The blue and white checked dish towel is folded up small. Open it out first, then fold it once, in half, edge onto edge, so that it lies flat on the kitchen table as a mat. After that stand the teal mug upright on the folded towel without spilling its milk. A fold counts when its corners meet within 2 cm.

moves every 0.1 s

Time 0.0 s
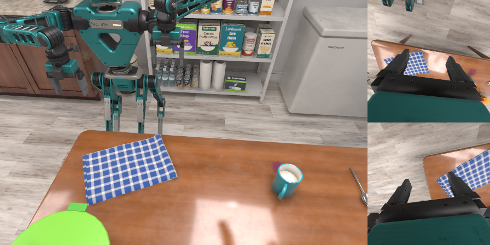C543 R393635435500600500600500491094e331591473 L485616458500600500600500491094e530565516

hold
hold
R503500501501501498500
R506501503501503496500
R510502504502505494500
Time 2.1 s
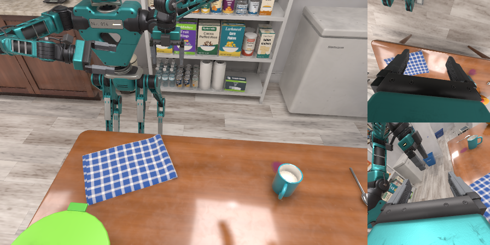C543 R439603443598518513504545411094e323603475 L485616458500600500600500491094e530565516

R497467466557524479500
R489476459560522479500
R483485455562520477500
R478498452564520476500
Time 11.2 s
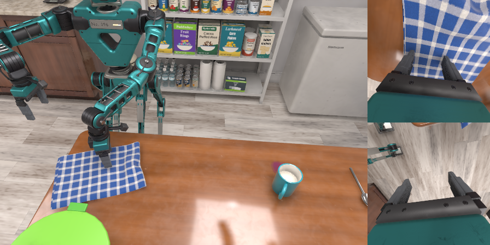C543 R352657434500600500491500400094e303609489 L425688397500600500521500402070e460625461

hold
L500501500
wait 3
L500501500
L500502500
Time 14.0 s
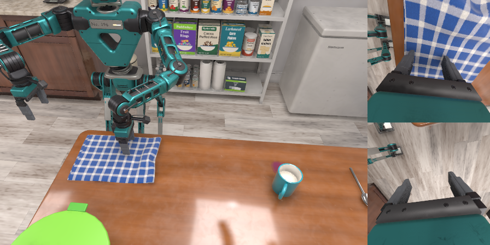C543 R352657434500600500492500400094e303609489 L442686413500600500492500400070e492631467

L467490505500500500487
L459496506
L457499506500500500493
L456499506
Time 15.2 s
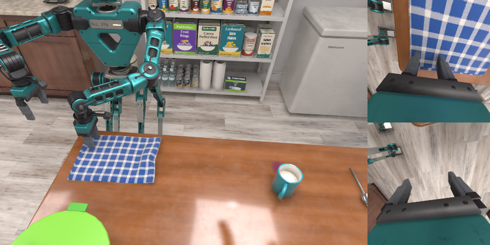C543 R352657434500600500491500400094e303609489 L405687418500600500492500400045e463632463

hold
hold
L500503500
L500506500
hold
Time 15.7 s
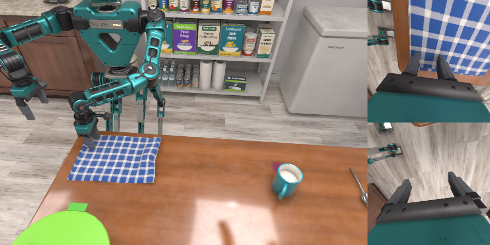C543 R352657434500600500491500400094e303609489 L405688418500600500492500400045e463633464

hold
L500501500
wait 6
L500502500
hold
L500501500
hold
hold
L500501500500500500490
L500501500500500500490
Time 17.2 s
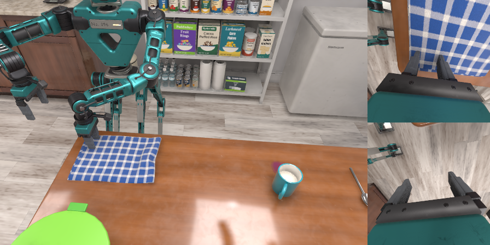C543 R352657434500600500492500400094e303609489 L405688418500600500492500400045e463633464

L500501500500500500490
L500501499500500500490
L500502499500500500490
L500501500500500500490
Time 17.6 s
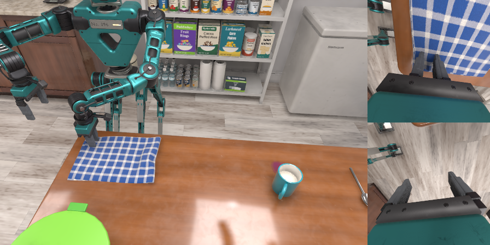C543 R352657434500600500492500400094e303609489 L405689418500600500492500400025e463633464

L500501500500500500490
L501501499500500500492
L500501499500500500492
hold
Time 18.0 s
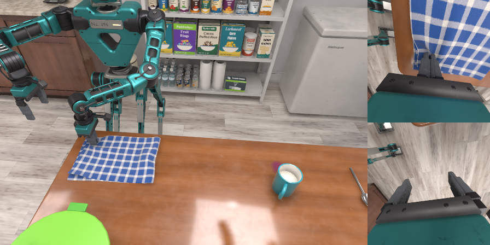C543 R352657434500600500491500400094e303609489 L405689418500600501492501400005e463633464

L500501500499500500495
hold
L500502500
hold
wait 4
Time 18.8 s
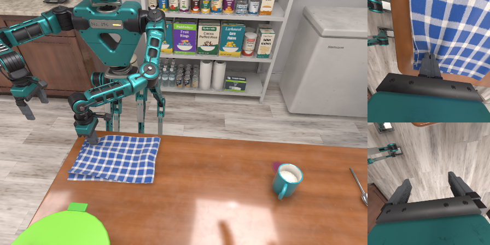C543 R352657434500600500491500400094e303609489 L405689418500600500491500400002e463633464

L503491498
L507481494
L514478487
L521480482
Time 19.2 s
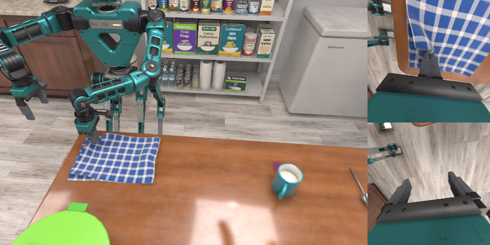C543 R352657434500600500492500400094e303609489 L409681414500600500491500400002e465630462

L528486478
L531492476
L529500478
L525507481
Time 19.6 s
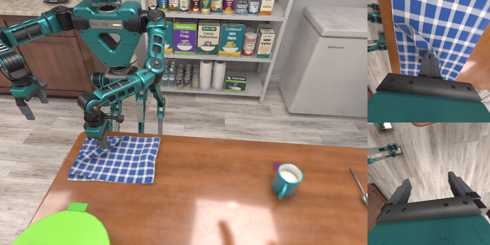C543 R352657434500600500491500400094e303609489 L422679405500600500491500400002e469626461

L517514487
L510517493
L504512498
hold
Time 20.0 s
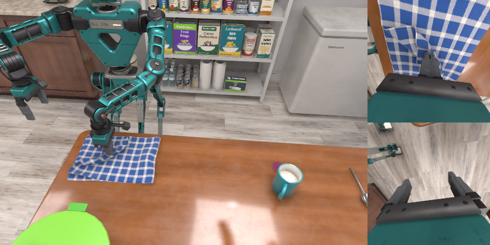C543 R352657434500600500491500400094e303609489 L426685402500600500491500400002e469628462

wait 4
L500500500500500500540
L500500500500500500540
L500500500500500500540
L500500500500500500540
L500500500500500500540
L500500500500500500540
L500500500500500500540
